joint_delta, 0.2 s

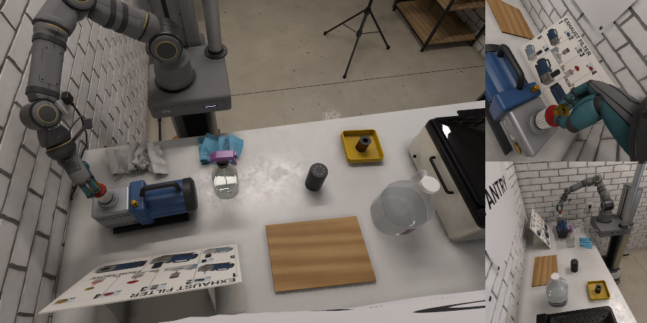R joints 85 43 63 96 -11 38 -50, 490 -215 228, 0 0 -100, 94 34 0, 18, tips 14 24 104, 19 55 105, 3 55 105. Torso joints 594. Base. Camera 882 142 923, -51 6 -86, 14 99 -2

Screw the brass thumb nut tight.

R491461475526510451565485t506543473i497469484m501483492
